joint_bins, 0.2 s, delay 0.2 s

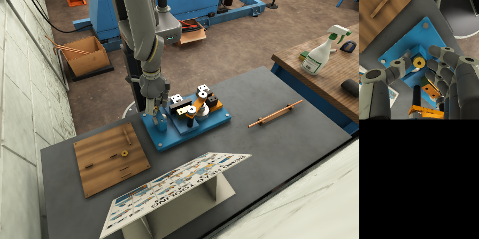R joints 32 23 17 123 -23 41 -156, 482 -132 131, 0 -1 -100, -75 66 -1, 32, tips 0 -29 176, 30 26 178, 0 27 178, -30 26 178. Torso joints 840. Base. Camera 967 -287 729, -51 29 -81, 47 88 2

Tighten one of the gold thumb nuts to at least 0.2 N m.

135 129 137 128 121 129 121 54 128 128 128 128 128 128 128 128 128 128 128 128 128 128 128 128
